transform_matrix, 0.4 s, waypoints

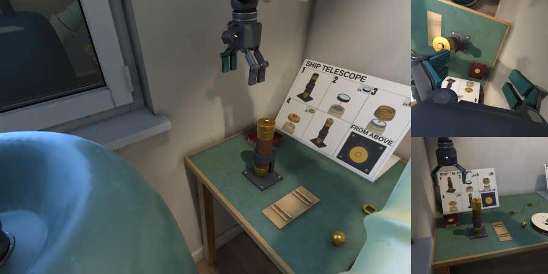R 663 192 1097, 0 0 -100, 29 96 0, 112. Base. Camera 97 -186 1362, 59 56 -58, 66 -75 -5
matrix: -0.958 0.287 -0.001 0.663 0.287 0.958 0.005 0.192 0.002 0.005 -1.000 1.097; gripper: 0.112
base: 0.000 0.000 0.000

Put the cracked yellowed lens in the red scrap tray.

matrix: -0.958 0.287 -0.010 0.614 0.287 0.958 0.003 0.196 0.011 0.000 -1.000 1.140
